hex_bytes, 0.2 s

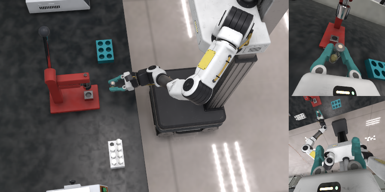R 48 915 884, 0 100 0, -14 0 99, 72. L -29 1510 675, -94 31 -16, -17 0 99, 17. Camera 1612, 7 92 38, 100 -7 0

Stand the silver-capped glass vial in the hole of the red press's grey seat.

80080080080080080000083F7FA8B7800800800FFF
